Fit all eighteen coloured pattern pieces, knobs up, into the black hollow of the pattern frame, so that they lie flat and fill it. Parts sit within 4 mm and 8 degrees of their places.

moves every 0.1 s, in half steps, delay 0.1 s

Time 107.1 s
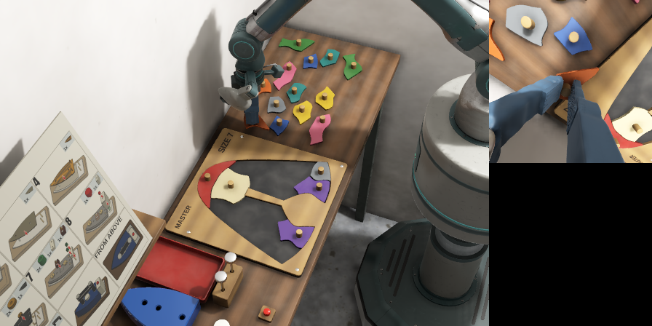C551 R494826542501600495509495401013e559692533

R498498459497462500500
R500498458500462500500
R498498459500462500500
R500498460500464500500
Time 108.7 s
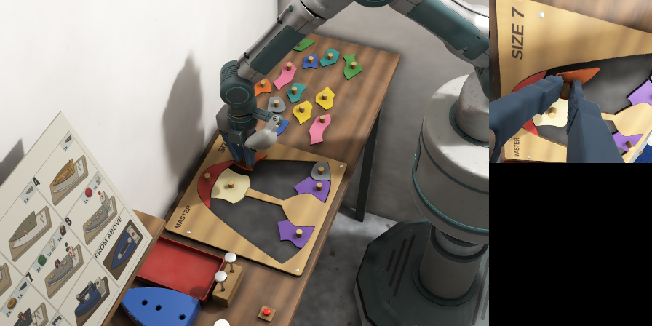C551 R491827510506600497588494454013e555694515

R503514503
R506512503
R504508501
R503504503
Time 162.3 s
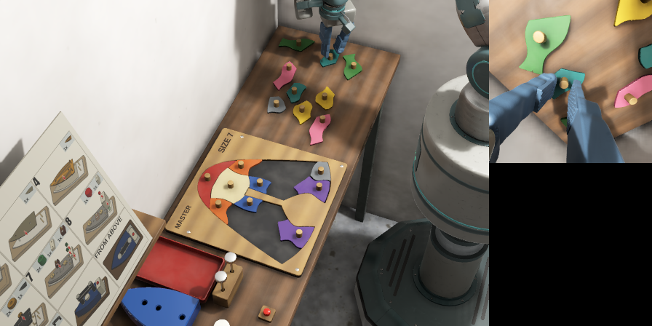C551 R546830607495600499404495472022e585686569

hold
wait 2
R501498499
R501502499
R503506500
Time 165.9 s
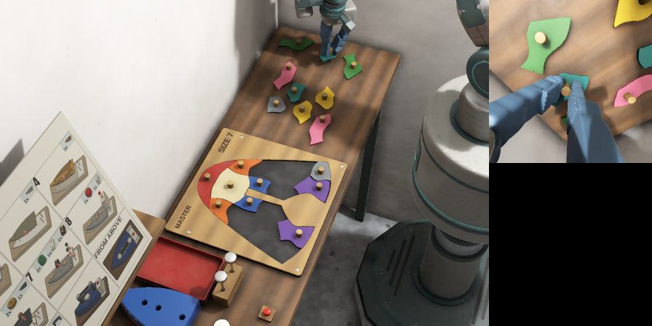C551 R546828607495600499404495472013e586685568

R477488463500486500500
R467494445500480500500
R459496428500474500500
R456496420499472501500
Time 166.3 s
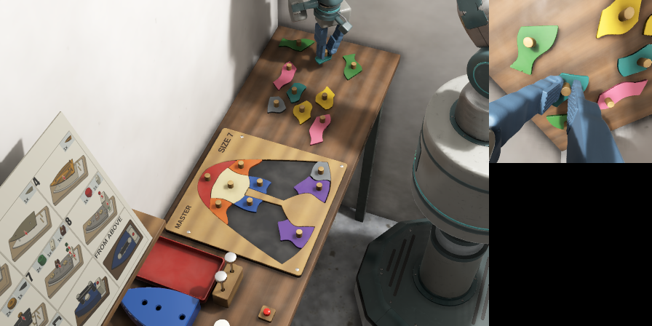C551 R541826600496600498407495463013e584683563

R456496414499470501500
R457496413499470501500
R458496411499470501500
R460498413499472501500
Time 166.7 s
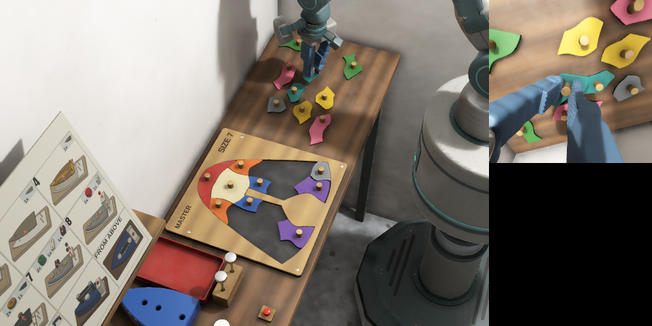C551 R531825582496600498418495443013e579682554

R461500411499470501500
R464498411497470500500
R465498410497470500500
R464496408499470501500
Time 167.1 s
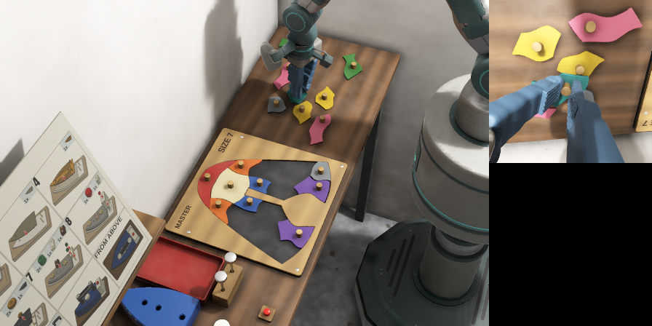C551 R522825562497600497433495426013e574682544

R467496405499470501500
R468496404497470500500
R472500403497472500500
R475502403497472500500
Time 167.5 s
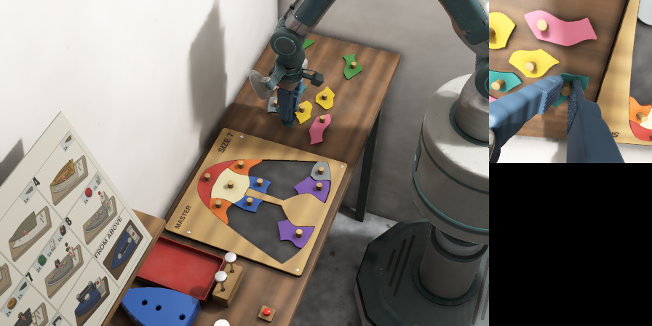C551 R515825542498600496452495412013e569682533

R480498401499470501500
R482496401499470501500
R484494403497470500500
R484496403497470500500
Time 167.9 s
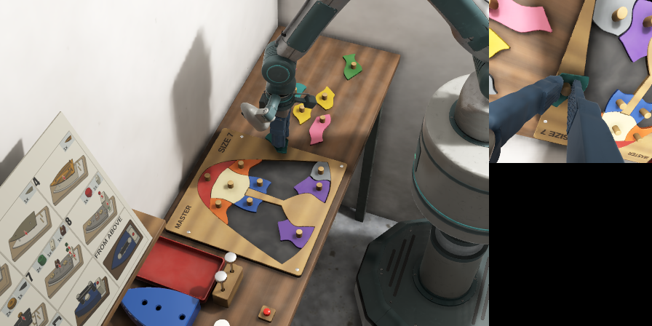C551 R510825520499600496472495404013e566683521

R485496401497470500500
R488496401497470500500
R491496404497472500500
R497496410497472500500
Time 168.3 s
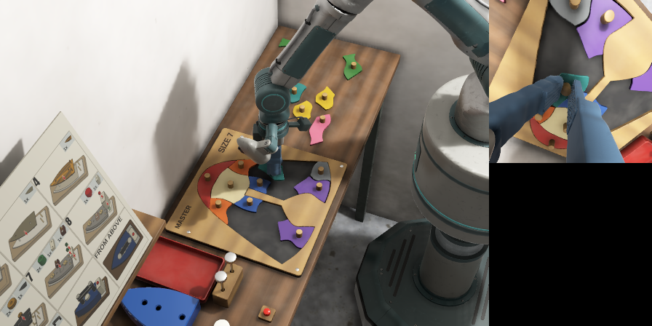C551 R506825498500600495495495400013e564686510

R498496419499474501500
R498498431499478501500
R501502450497484500500
R503504469497490500500
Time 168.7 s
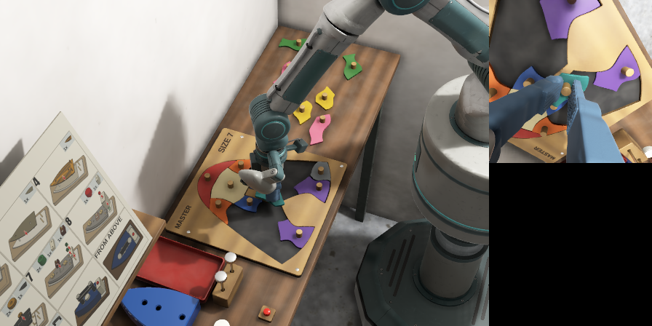C551 R505825480501600495515495401013e564688500

R503510486
R503516497
R503516500
R503512500
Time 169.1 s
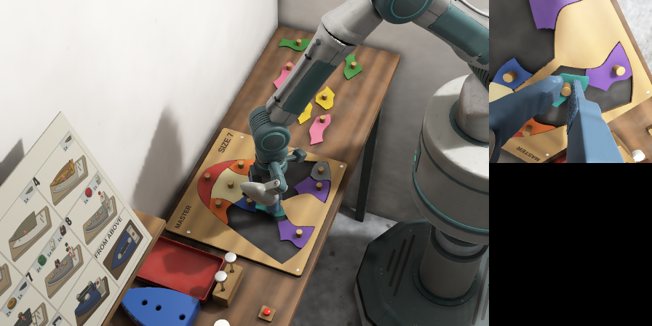C551 R505828476502600494519494402013e562690498

R504508501
hold
R501498501
R501498501
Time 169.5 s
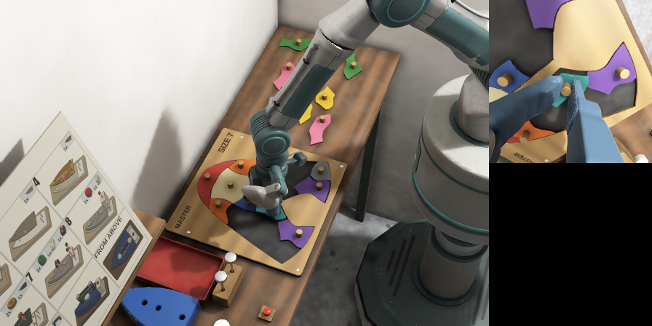C551 R505830476502600494519494402013e561691497

hold
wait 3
R503496503
R504496504
hold
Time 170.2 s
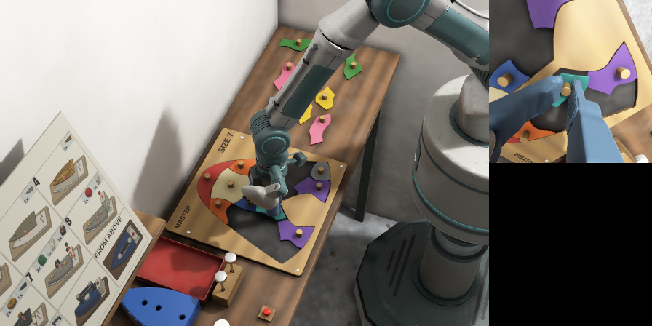C551 R505830476502600494519494402013e561691497

hold
hold
R504498501503498500500
R506500503
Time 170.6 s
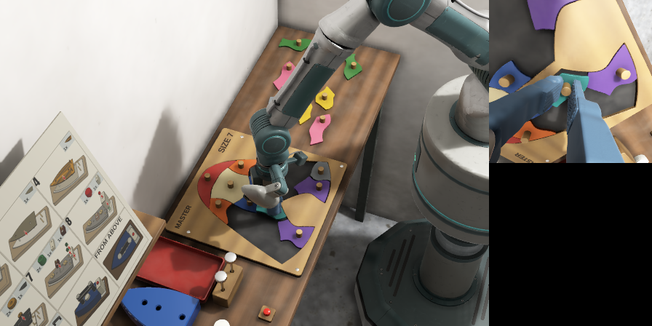C551 R505830476502600494519494402013e561691497

hold
R503500503
R501500501
R503500500501500499500
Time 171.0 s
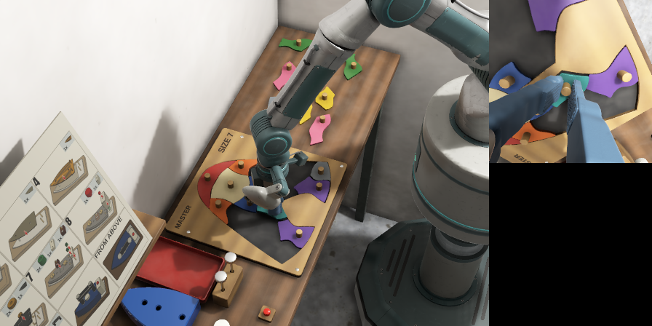C551 R506831477502600495520495402013e561691497

hold
hold
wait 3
R504500501
R503500503499502501500
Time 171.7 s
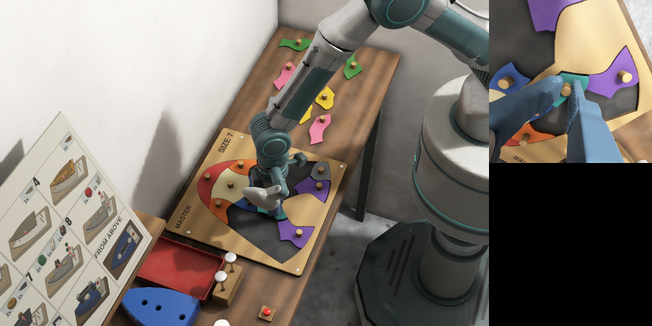C551 R506831476502600496520496402013e561692497

R503502503
R503502503
R503502500
R503500500
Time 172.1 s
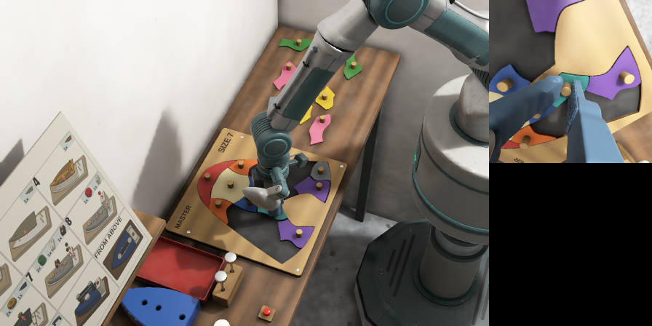C551 R506832477502600495519495402013e561692497

R503502500
R504502501
hold
hold
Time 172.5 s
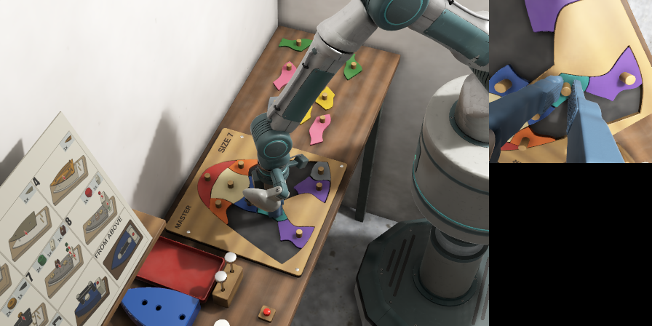C551 R506833477502600495519495402013e560693497

R501498501
R501498501500500500514
R501498501500500500507
hold
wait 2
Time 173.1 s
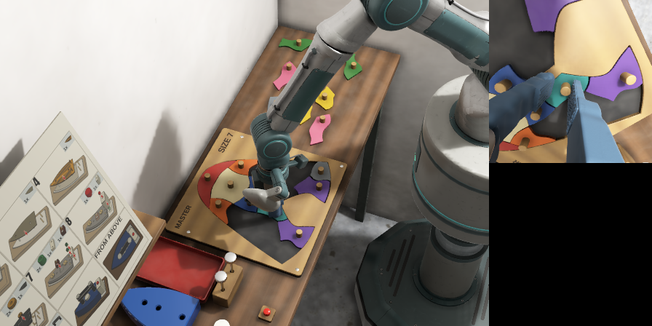C551 R506833477502600495519495402022e560693497

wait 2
R501496499
R503492497
R504484499
R504476499
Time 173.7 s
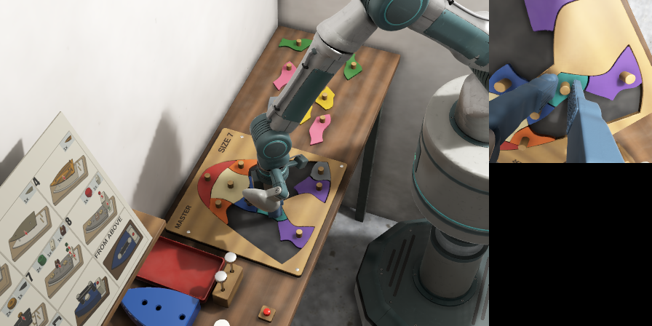C551 R506833476502600495519495402020e560692497

R503470500
R503468500
R501478501
hold
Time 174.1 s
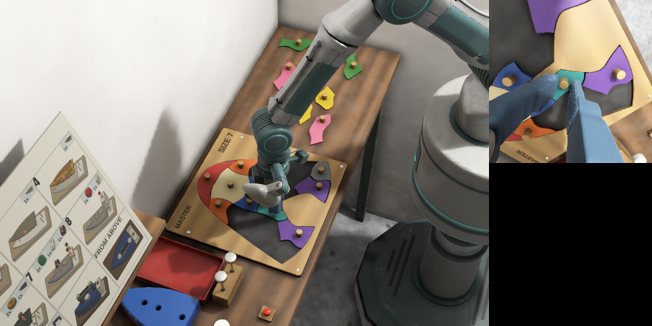C551 R506827476502600495519495402020e563689497

hold
R503498500
R503496503500500500505
R503490511500502500500
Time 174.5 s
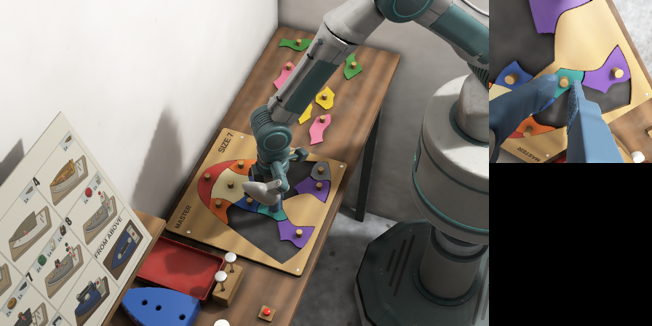C551 R506826476502600495519495402020e564689497

R503486525500506500500
R506490548500514500500
R508498566501520501497
R510500583500524503500
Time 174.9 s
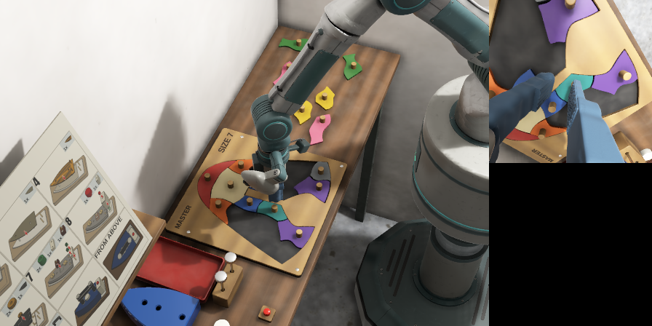C551 R507825484502600495512495401025e564687501

R515498593499526501500
R518498596500528500500
R518498593503528500500
R519496592503528500500
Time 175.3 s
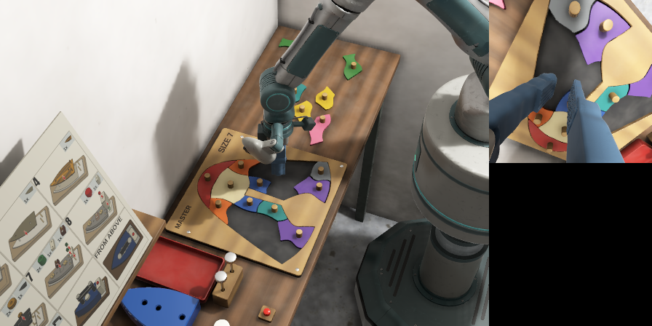C551 R509825504500600494492494401022e566684511

R520496593500528500500
R522496592500528500500
R525496589503528500500
R527498589503528500500
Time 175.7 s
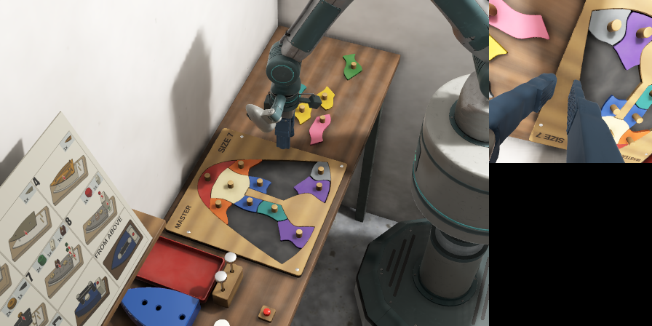C551 R514825524499600494470494405022e568682522

R529500590501528501500
R533500589501530501500
R536498583501528499500
R530498572501524499500
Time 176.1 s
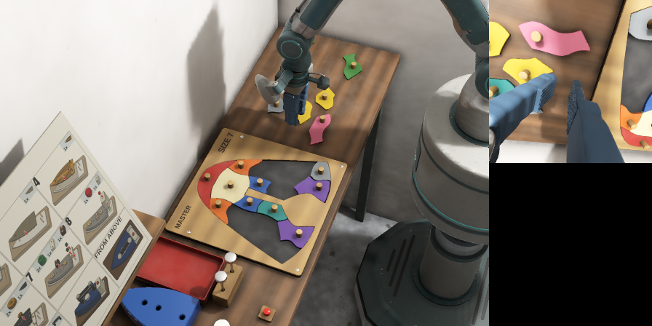C551 R520825543497600495450494414022e571681533

R523498559503522500500
R517500542503516500500
R513504530503510500500
R507512516
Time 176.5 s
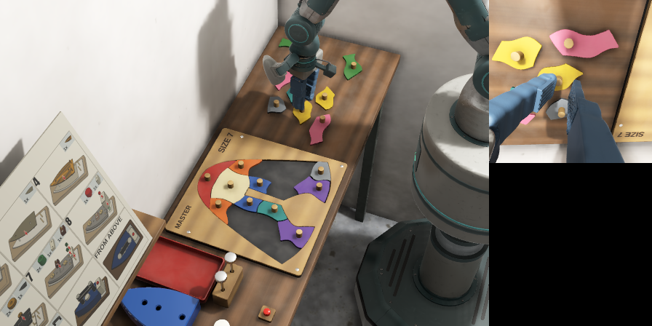C551 R524826555497600496438494422022e574680540

R501516504
R499514501
R500508500
R503504500
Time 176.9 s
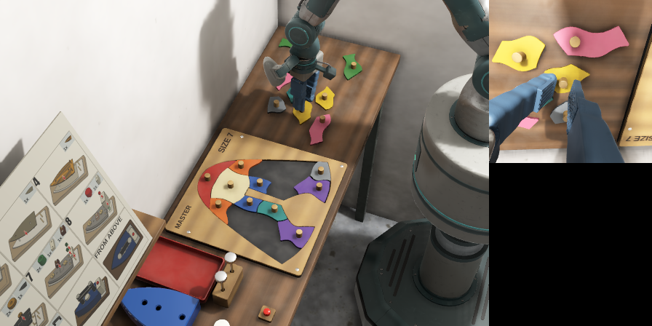C551 R525829556497600496437495422022e572682542

R503502500
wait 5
R501498499
hold
hold
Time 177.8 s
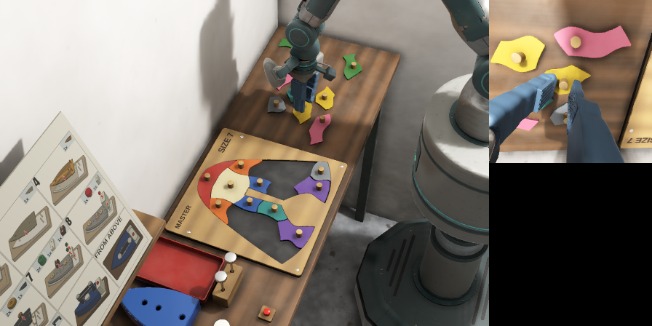C551 R525830556497600497437495422022e571683542

R500498500
hold
hold
R501500501
R503502503
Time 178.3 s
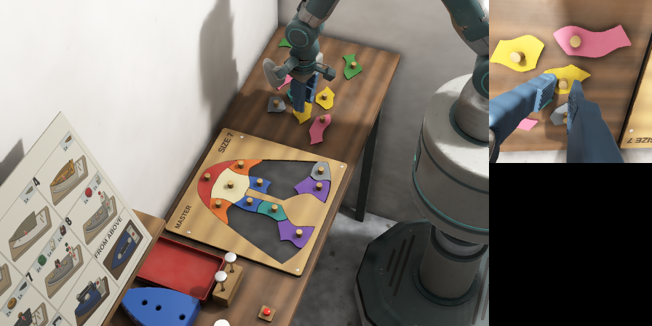C551 R524830556497600497437495422022e571683542

R503506503
R501508501
R501510501
R501510501
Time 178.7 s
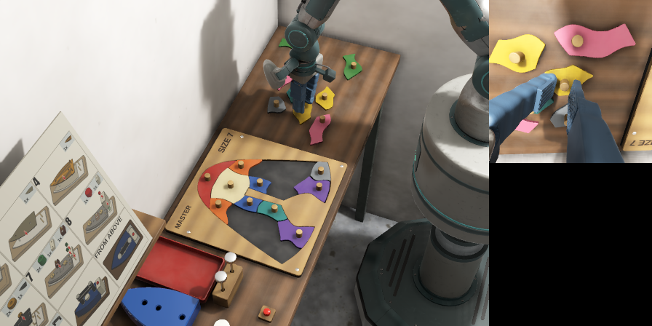C551 R524832557497600496437495422022e570684543

R500508500
R500506500
R501504499
R501502499
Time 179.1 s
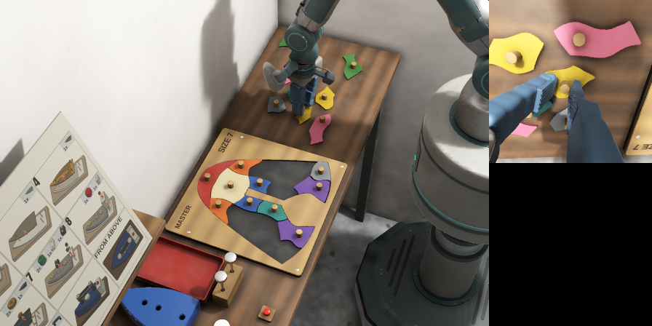C551 R524834557497600496437495422022e569685543

R501500499
R501500499
R501500499
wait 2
R501500499500500500488
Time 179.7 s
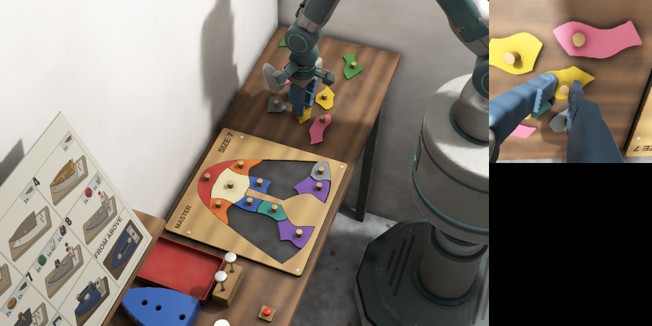C551 R524835557497600497437495422022e568686543

hold
hold
hold
hold
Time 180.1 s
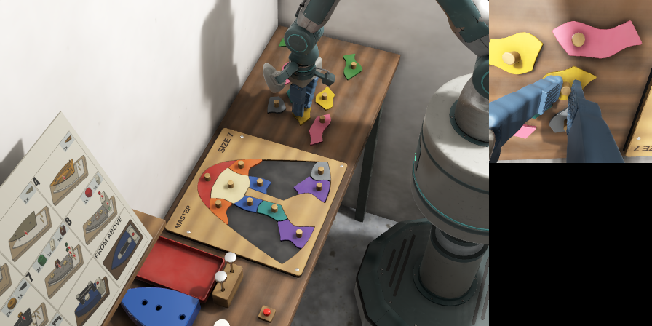C551 R524835557497600496437495422014e568686543

R503500500500500500496
R503500500500500500504
hold
hold
R500494500
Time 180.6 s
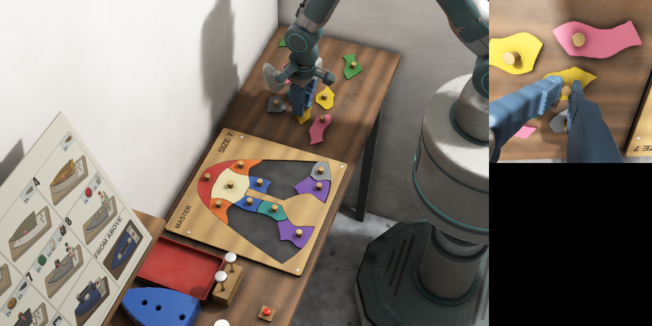C551 R524835557497600496437495422013e568686544

R500488500
R503480500
R506474500
R503468500
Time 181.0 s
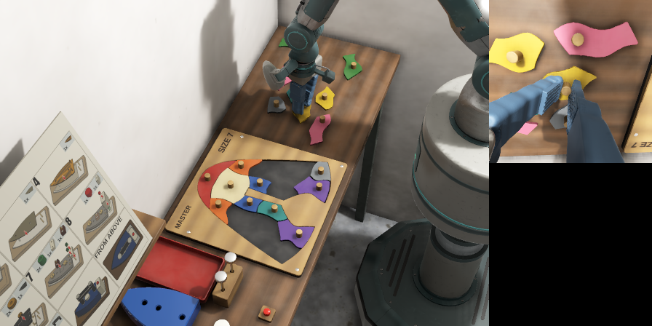C551 R524832557497600496437495422013e569685543

R500468497
R499474496500496500500
R497482494500490500500
R494490489500482500500
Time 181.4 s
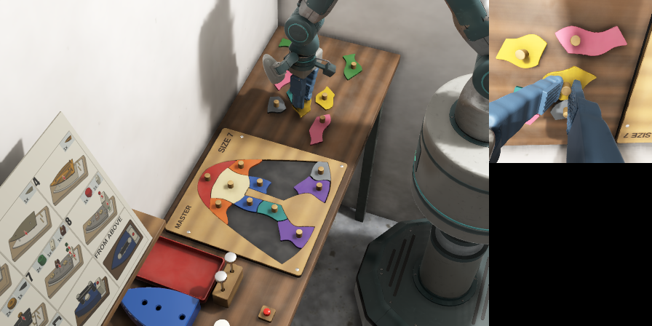C551 R524826557497600496439495421013e573681541

R493494482500476500500
R491498477499470501500
R490498476497464500500
R489496475499462499500
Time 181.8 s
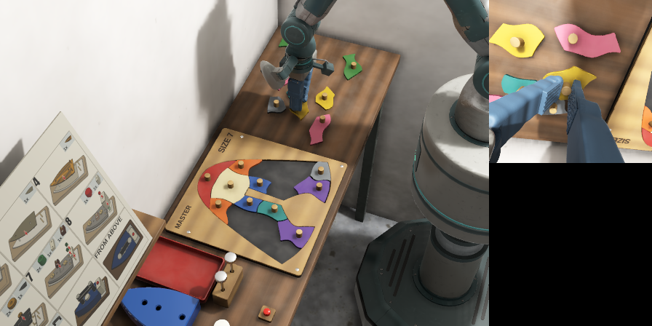C551 R522826553497600495456495410013e573681539

R489496472500464500500
R490496470499464501500
R491496472499462501500
R490496473499462501500
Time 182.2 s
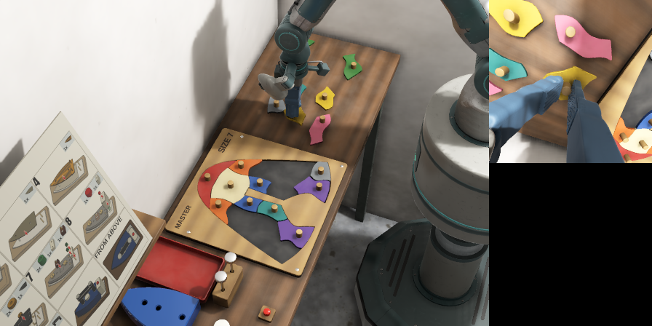C551 R519825547499600495483494402013e571682536

R490496473500464500500
R489498475500464500500
R489500475500464500500
R489500475497464500500
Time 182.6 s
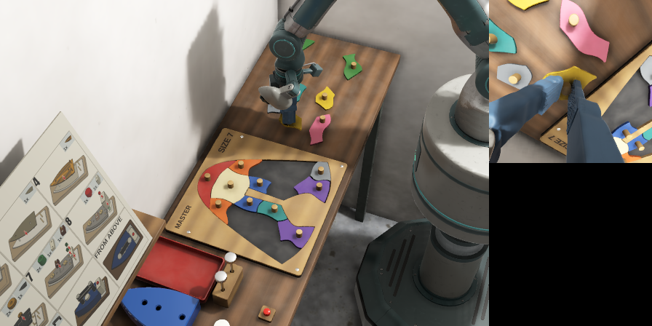C551 R516825541501600495512495401013e569682533

R490498473497462500500
R490498470500462500500
R491498469500464500500
R493498470500464500500
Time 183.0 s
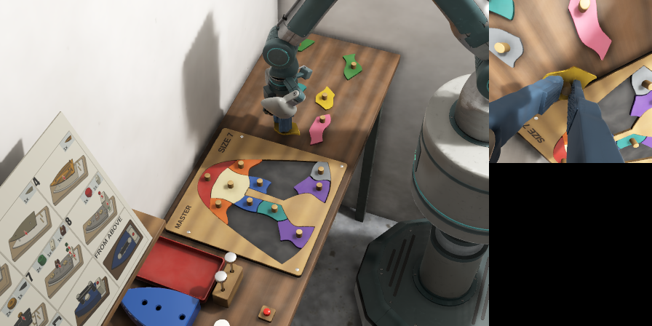C551 R514825535503600495540494408013e567683530

R496498470499464501500
R496496470499464501500
R493496470500464500500
R491496472500462500500
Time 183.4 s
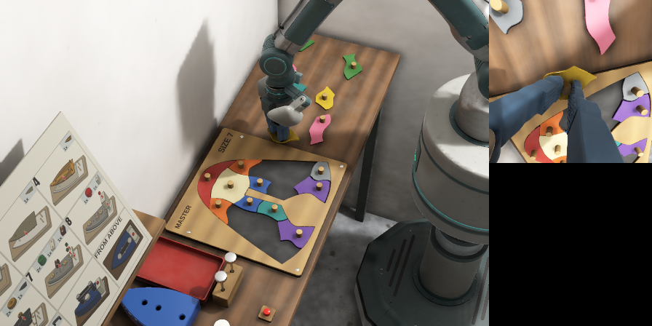C551 R512825528504600495563494423013e566684526

R493498473500462500500
R494498475499464499500
R493496473499464499500
R493496473499464501500
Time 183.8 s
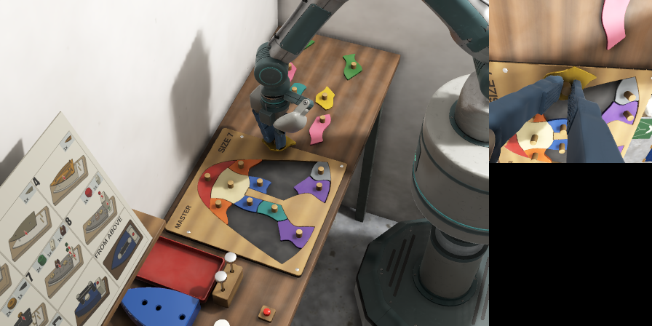C551 R510825522506600497582493444013e564685522

R493498473499462501500
R493498473500462500500
R494496472500464500500
R494498472500464500500
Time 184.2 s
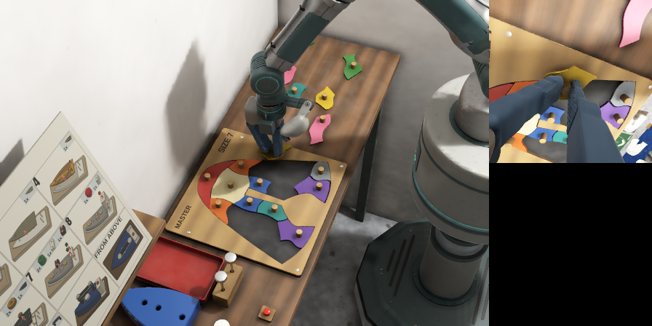C551 R508825516506600498595493470013e563686518

R496498473500464500500
R496500476500468500500
R494500480499472501500
R497500486499480501500
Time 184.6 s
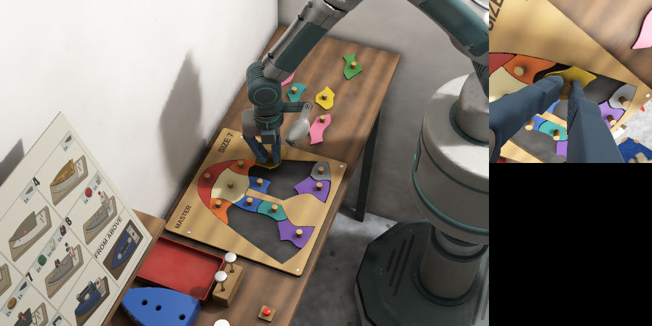C551 R506826510507600500600493495013e562687514

R500502492500488500500
R500508497
R500514500
R501514501
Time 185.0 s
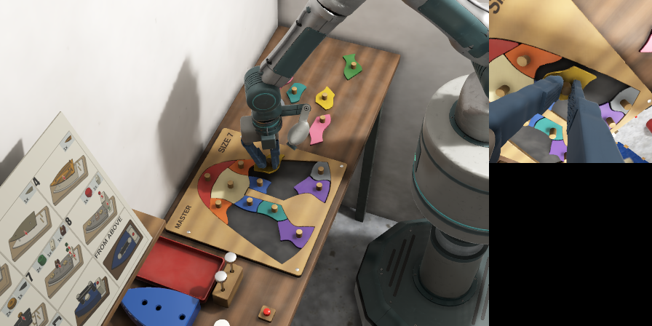C551 R505827508507600500600493503013e561688513

R503510500
R503506500
R503504500
hold
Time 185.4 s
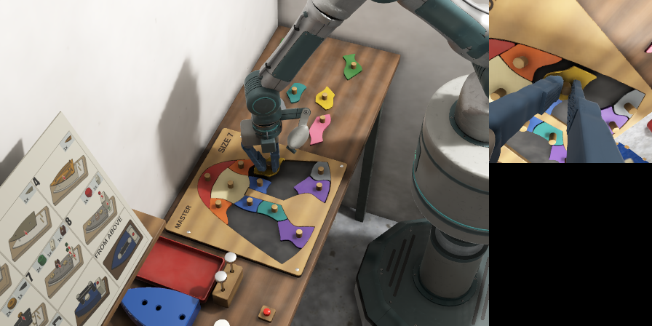C551 R505830508507600500600493503013e559690513

hold
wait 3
R501498501501498501500
R501500501501498504500
hold
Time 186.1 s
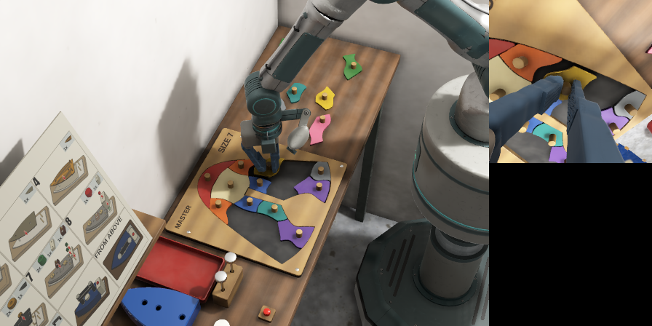C551 R505831508506600501600494504013e559690513

R501500501
R503504500
R504506501
R504504501
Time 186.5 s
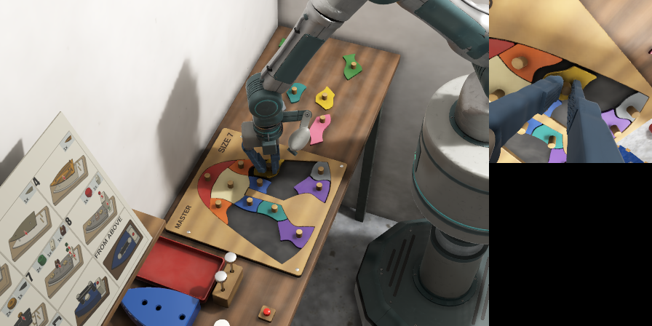C551 R505832508505600501600495504013e559691512

hold
R499498501
R496498501501498501500
R494498503501496501500
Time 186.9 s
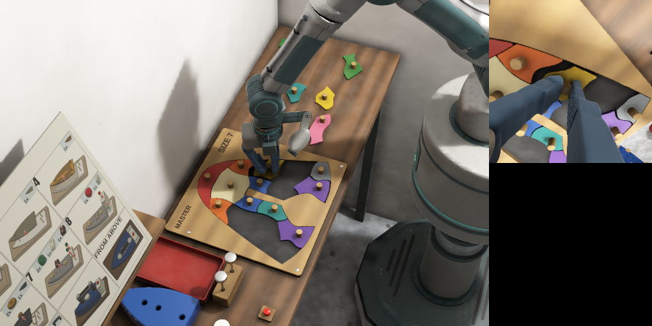C551 R505832508505600501600495504013e558691512

R494496506500496500500
R494496506
R494498503500498500500
R496498501
